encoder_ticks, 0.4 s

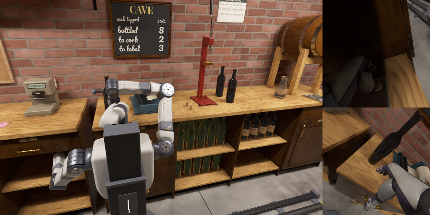R joints 141 14 -81 101 -74 99 -90, 364 42 1007, 0 0 -100, 100 0 0, 96, tips 15 -12 123, 21 106 124, 4 106 125, -13 107 122, -28 104 102. L joints 28 31 -1 64 64 -88 -80, 557 372 441, -1 0 -100, -36 93 0, 18, tips 15 -24 125, 15 -70 126, 6 -44 74, -10 -40 66, -21 -39 59. Torso joints 379. Base. Camera -723 4 1480, 89 -24 -39, -25 -97 1
3654,2205,1129,3196,1208,3180,1019,96,15,-12,123,21,106,124,4,106,125,-13,107,122,-28,104,102,2362,2400,2031,2778,2778,1044,1136,18,15,-24,125,15,-70,126,6,-44,74,-10,-40,66,-21,-39,59,379,0,0,2048

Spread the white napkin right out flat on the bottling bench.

3654,2205,1129,3196,1208,3180,1019,96,15,-12,123,21,106,124,4,106,125,-13,107,122,-28,104,102,2361,2398,2031,2773,2777,1048,1132,18,15,-23,124,15,-70,126,6,-44,74,-10,-41,66,-21,-39,59,379,0,0,2048
